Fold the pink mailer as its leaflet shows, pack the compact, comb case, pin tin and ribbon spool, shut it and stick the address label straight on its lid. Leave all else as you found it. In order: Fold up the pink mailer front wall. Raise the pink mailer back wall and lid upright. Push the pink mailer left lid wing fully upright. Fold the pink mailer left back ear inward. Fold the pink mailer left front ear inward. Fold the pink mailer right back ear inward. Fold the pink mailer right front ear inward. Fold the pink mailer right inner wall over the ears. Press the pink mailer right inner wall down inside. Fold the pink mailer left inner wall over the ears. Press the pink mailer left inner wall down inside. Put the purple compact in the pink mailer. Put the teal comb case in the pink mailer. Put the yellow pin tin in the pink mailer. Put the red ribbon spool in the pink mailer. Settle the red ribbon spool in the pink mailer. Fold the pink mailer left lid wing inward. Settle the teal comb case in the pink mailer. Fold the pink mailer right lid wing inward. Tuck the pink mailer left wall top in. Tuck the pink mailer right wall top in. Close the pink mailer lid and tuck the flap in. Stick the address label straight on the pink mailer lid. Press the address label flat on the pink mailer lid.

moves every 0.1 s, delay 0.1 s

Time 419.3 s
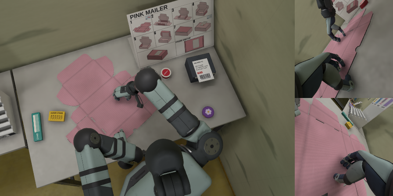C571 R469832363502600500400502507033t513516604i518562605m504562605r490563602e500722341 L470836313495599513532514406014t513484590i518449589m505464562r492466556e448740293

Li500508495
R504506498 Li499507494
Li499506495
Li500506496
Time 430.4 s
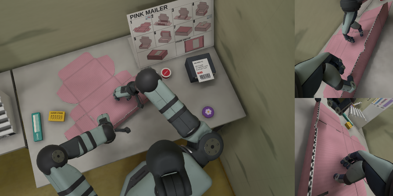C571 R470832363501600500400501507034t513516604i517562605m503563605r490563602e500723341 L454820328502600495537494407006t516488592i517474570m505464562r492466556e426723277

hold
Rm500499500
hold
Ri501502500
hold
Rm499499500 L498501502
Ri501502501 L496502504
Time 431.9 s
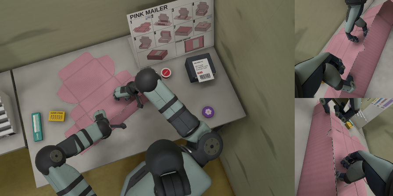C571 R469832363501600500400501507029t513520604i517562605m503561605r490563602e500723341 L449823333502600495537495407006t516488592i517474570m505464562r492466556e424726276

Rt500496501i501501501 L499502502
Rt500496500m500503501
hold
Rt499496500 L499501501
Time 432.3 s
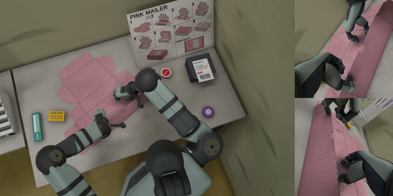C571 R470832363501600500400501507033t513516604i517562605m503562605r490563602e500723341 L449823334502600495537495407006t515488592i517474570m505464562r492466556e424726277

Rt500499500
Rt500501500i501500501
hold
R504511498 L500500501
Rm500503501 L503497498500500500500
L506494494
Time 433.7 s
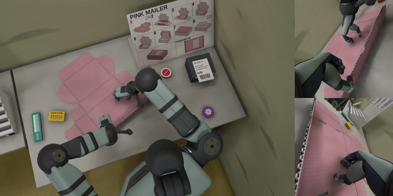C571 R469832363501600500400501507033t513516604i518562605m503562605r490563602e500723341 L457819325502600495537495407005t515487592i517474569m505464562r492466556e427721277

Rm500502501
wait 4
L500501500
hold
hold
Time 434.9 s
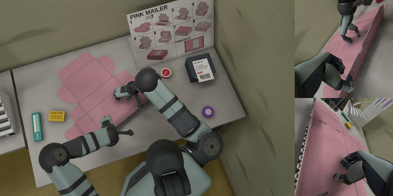C571 R469832363501600500400501507033t513516604i518562605m503562605r490563602e500723341 L458821325502600495537495407005t515487592i517474569m505464562r492466556e428723278

L499508502
L494504505
L491501509
L490499510
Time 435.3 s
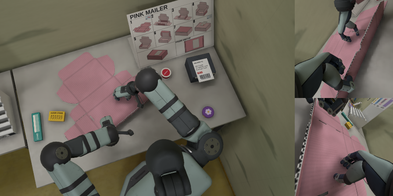C571 R470832363501600500400501507033t513516604i518562606m503563605r490563602e500723341 L456823327502600495537495407005t515487592i517474569m505464562r492466556e427725279

L489499510e491504495
L489500510
L489502511
Rm500501501 L490504511
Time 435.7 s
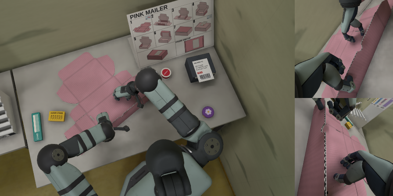C571 R470832363501600500400501507033t513516604i518562606m503563605r490563602e500723341 L452823331502600495537495407006t515488593i517474569m505464562r492466556e425726277

L490505510
L490506510
Ri501502500 L491507510
L494505507
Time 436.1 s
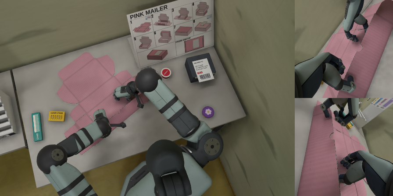C571 R470832363501600500400501507033t513516604i517562606m503563606r490563602e500723341 L449825335502600495537495407007t516489593i517474569m505464562r492466556e424728277

Rm501501500 L497502503
L498500501
hold
Ri500502501
Rm500500501
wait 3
L503496496
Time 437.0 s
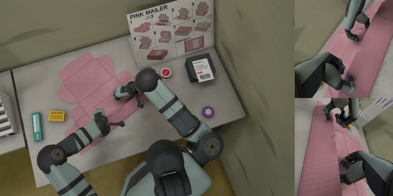C571 R470832363501600500400501507033t513517604i518562605m504563605r490563602e500723341 L448826336502600495537495407007t516489593i517474569m505464562r492466556e424729278

Rm500500501 L507491491
L511491488
L512494487500501500500
R505510498 L513497486
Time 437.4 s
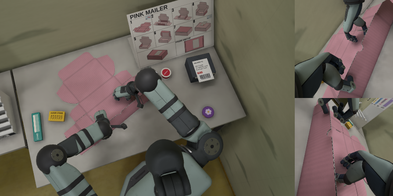C571 R469832363501600500400501507032t513517604i518562605m504562605r490563602e500723341 L452823331502600495537495407006t515488592i517474569m505464562r492466556e425725277

Ri500503501 L513499485
L514500486
L513500488
L509501492
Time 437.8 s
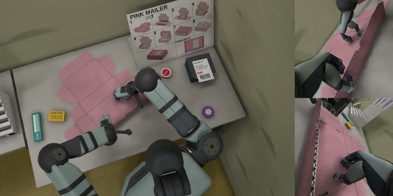C571 R469832363501600500400501507033t513517604i518562605m503562605r490563602e500723341 L457822325502600495536495407005t515487592i517474569m505464562r492466556e427724278

hold
hold
hold
L498488499500502500500e493494491
L493478499500504500500
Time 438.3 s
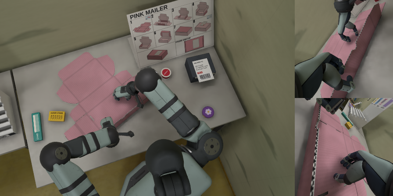C571 R469832363501600500400501507033t513517604i518562605m503562605r490563602e500723341 L458822324502600495536495407005t515487592i517474569m505464562r492466556e427723277

Ri500503501 L482482505500506500500
L473493514499507500500
L468501520499507500500
L468505522500507500500
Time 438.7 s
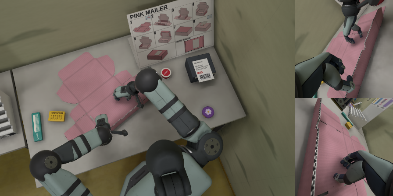C571 R470832363501600500400501507033t513517604i517562605m503563605r490563602e500723341 L449816328501600494528494404005t515487592i517474569m505464562r492466556e419722270

Rm500500501 L470508522501506500500
L471511521500506500500
L471511520500507500500
L471510520500507500500
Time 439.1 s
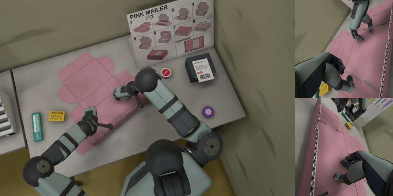C571 R469832363501600500400501507033t513517604i517562605m503562605r490563602e500723341 L436820337501600494518494402005t515487592i517474569m505464562r492466556e415727268

L471510521500506500500
L472511522500506500500e497520505
Ri501504501 L473512523501506500500
L474512523501506500500
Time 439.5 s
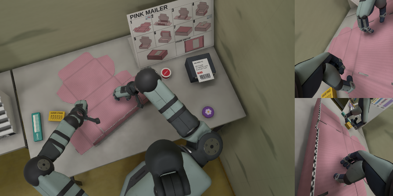C571 R469832363501600500400501507033t513517604i517562605m503562605r490563602e500723341 L424825347500600494509494401005t515487592i517474569m505464562r492466556e414735270

L475512523500507500500
L474512522500506500500
L474516521500505500500
L476519518500504500500
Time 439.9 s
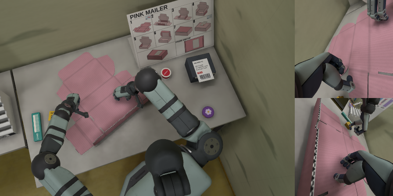C571 R470832363501600500400501507033t513517604i518562606m503562605r490563602e500723341 L413830356500600494499494400005t515487592i517474569m505464562r492466556e418745276

L486513511
L495505504501501501500
hold
Rm499500500
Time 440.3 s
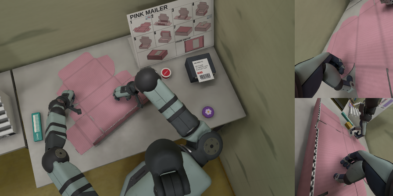C571 R469832363501600500400501507033t513517604i518562606m504562605r490563602e500723341 L408835360500600494496494400005t515487592i517474569m505464562r492466556e420750278

hold
R504511498
R504512498i501504500
R504513498
hold
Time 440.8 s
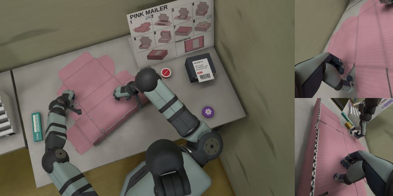C571 R469832363501600500400501507033t513517604i518562605m503562605r490563602e500723341 L408834360499600495496495400005t515487592i517474569m505464562r492466556e420750278

Rm500500501
Rm501500501
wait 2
Ri500505502 L501501501
L502503502
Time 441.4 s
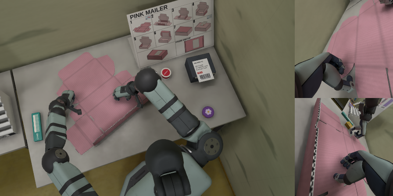C571 R469832363501600500400501507033t513516604i518562605m503562605r490563602e500723341 L408835360499600495496495400005t515487592i517474569m505464562r492466556e420751278

Rt499500501m500501502 L502504502
L501504502500500499500
Rm500502501 L501504502
R505513498 L501504501
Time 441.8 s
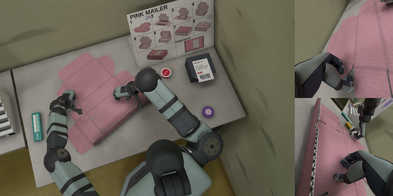C571 R469832363501600500400501507032t513517605i518561605m503561605r490563602e500723341 L408836361500600495496495400005t515487592i517474569m505464562r492466556e421753279

Rt500499500 L501503500
Rt500499499
hold
Ri500506501
Rm500502501
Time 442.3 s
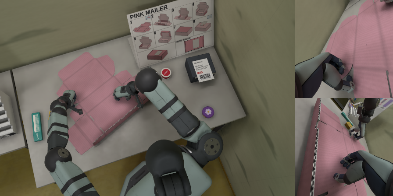C571 R469832363501600500400501507033t513516604i518562605m503562605r490563602e500723341 L409837361500600495496495400005t514487592i517474569m505464562r492466556e421753279

hold
hold
L500502500
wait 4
Rm501502500 L500502501
L500502502
L500502502
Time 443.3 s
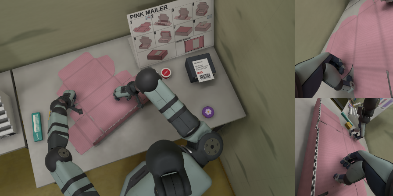C571 R470832363500600500400500507034t513516604i517562605m504563605r490563602e500723341 L408837362500600495496495400005t514487592i517474569m505464562r492466556e422753280

L500502503
L500502503
L501502503
Rm499501501 L501502502
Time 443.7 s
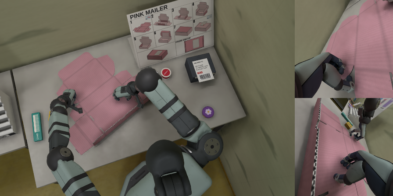C571 R470832363500600500400500507034t513516604i517562605m504563605r490563602e500723341 L409837363500600495496495400005t514487592i517474569m505464562r492466556e423754281

L500502502
L500502502
Rm499500501 L500502503
Ri501506501 L501502503
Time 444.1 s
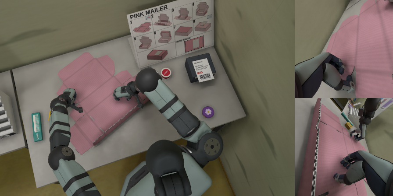C571 R470832363500600500400500507034t513516604i517562605m504563605r490563602e500723341 L408837364500600495496495400005t514487592i517474569m505464562r492466556e424755281

L501502503
L501502503
Ri502506501 L501502504
L500502504
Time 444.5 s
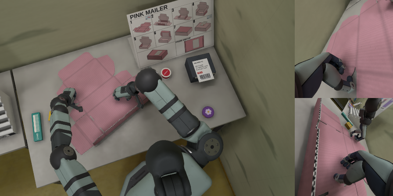C571 R469832363501600500400500507033t513516604i517562605m503563605r490563602e500723341 L408836364500600494496494400006t514488592i517474569m505464562r492466556e425756282

L501502504
L501502504
L501501503
hold
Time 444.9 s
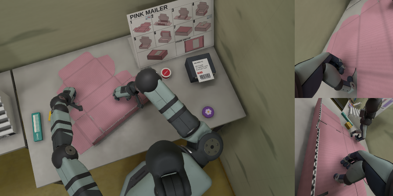C571 R469832363500600500400500507033t513516604i517562605m503563605r490563602e500723341 L408836365500600494496494400007t515489593i517474569m505464562r492466556e426757283

hold
hold
Ri502506501
hold
Rm499500501
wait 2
L502502503
hold
R505513498499500496500i503506501 L502501503
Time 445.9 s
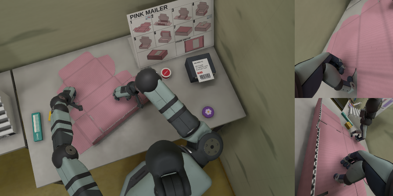C571 R469832363501600501400500507033t513516604i517562605m503562605r490563602e500723341 L408836365500600494496494400007t514489593i517474569m505464562r492466556e426757283

L501501504
L501502504
L502502503
hold
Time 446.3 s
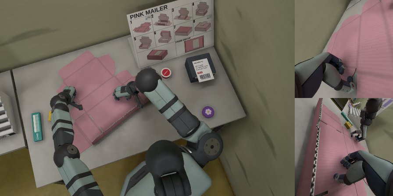C571 R469832363500600501400500507034t513516604i518563605m503562605r490563602e500723341 L408836366500600494496494400007t514489593i517474569m505464562r492466556e427758283

Ri502505501 L502501502
Rm500499501
hold
Rm500499500
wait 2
L501500501501500501500
L502499502502500502500
L502498502503500502500
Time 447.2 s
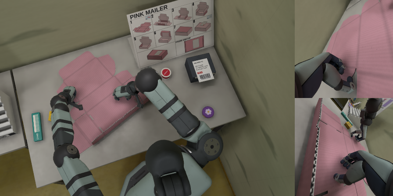C571 R469832363500600500400500507034t513516604i518563605m503562605r490563602e500723341 L408836366499600495496495400007t514489593i517474569m505464562r492466556e426756283

Ri501505501 L502497502503500502500
L502497502503500502500
L502496502503500502500
Rt500501501 L502495502503500502500
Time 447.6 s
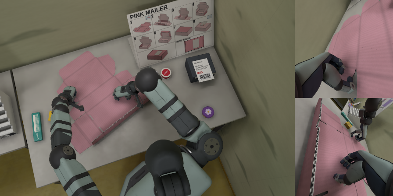C571 R469832363500600500400500507034t513516604i518562605m503562605r490563602e500723341 L409835366496600499496499400007t514489593i517474569m505464562r492466556e424754281

L502495502503500502500
Rm500499501 L502496502502500502500
Ri501504501 L502496502502500502500
L502496501503500502500
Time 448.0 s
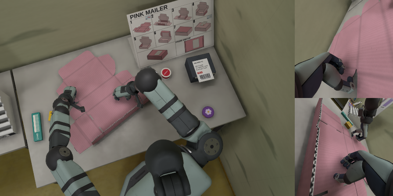C571 R469832363501600500400501507033t513517605i518563605m503562605r490563602e500723341 L409834366493600502496502400007t514489593i517474569m505464562r492466556e422752280

L501496501503500502500
hold
L500499500
hold
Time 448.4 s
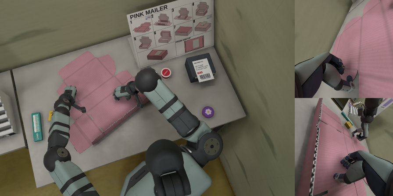C571 R469832363501600500400501507033t513517605i518563605m503562605r490563602e500723341 L409833366491600505496505400005t514487592i517474569m505464562r492466556e421750279

Ri500503502
hold
Rt500500499
hold
hold
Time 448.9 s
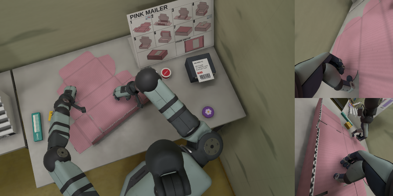C571 R469832363500600500400500507032t513517604i517562606m503561606r490563602e500723341 L409833366491599505496505400005t514487592i517474569m505464562r492466556e421750279

Ri501504500 L498501498499494500500
Rm500501500 L496501496499488500500
L496501496498485500500
L496502496498484500500
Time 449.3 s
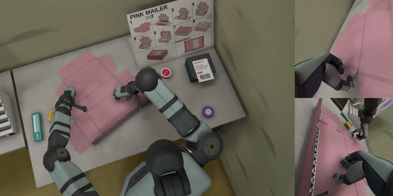C571 R469832363500600500400500507032t513517604i518562605m503562605r490563602e500723341 L408833365491600502511503401005t514487592i517474569m505464562r492466556e422749280

L496502497498484500500
L496501497498485500500
L497502497498485500500
L496502496498485501500
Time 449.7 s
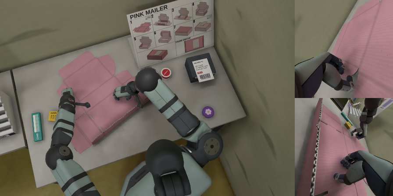C571 R469832363500600500400500507033t513517604i518562605m503562605r490563602e500723341 L406834363491600497533500406005t514487592i517474569m505464562r492466556e424749282

L497502495498485500500
L497502496498485500500
Ri501503501 L498501498
L500500499499497500500
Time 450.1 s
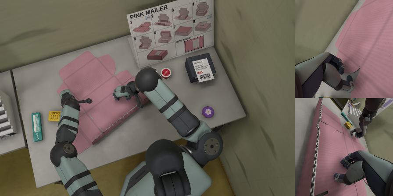C571 R469832363500600500400500507033t513517604i518563605m503562605r490563602e500723341 L405835362492599493550498413005t514487592i517474569m505464562r492466556e427750284

Rm500501500
Rm500501501 L500500500
hold
Rt500500501m500502501 L499502500
L498504501
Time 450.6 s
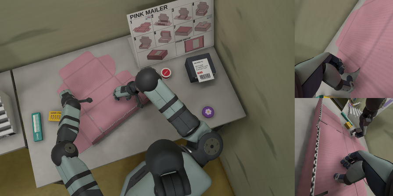C571 R469832363500600500400500507033t513517604i518563605m503562605r490563602e500723341 L404835362492599493551498414005t514487592i517474569m505464562r492466556e428750284

L498504501
Rt500499500i501502501 L499503501
L499503501
L499503500
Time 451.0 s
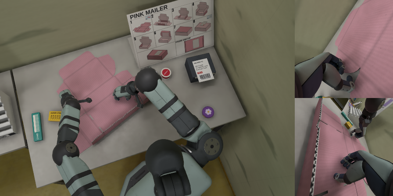C571 R469832363501600500400501507033t513517604i518563605m503562605r490563602e500723341 L404836362492599493551498414005t514487592i517474569m505464562r492466556e428752285

L499502500
Rt500499500
L500501500
hold
Rt499498500i501501501
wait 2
L500502501
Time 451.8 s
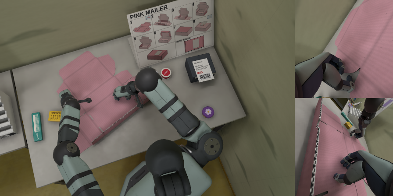C571 R469832363501600500400501507033t512516604i518562605m503562605r490563602e500723341 L403836362492599493551498414005t514487592i517474569m505464562r492466556e428752285

L500502502
L500502502
Rt500499501i501501502 L500502502
L500502502
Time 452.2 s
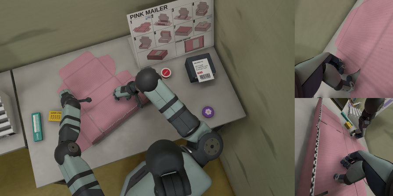C571 R469832363500600500400500507033t512516604i518562605m503562605r490563602e500723341 L403836363492599493551498414005t514487592i517474569m505464562r492466556e429753285

L500502502
Ri501502501 L500502503
Rt500501499
Ri501502500m500499499 L501502502
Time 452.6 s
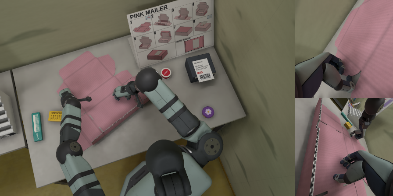C571 R469832363500600500400500507034t512515605i518562606m503563606r490563602e500723341 L403836364492599493551498414005t514487592i517474569m505464562r492466556e431754286

L501502502
Rm500499500 L501502503
L500502503
L500502503
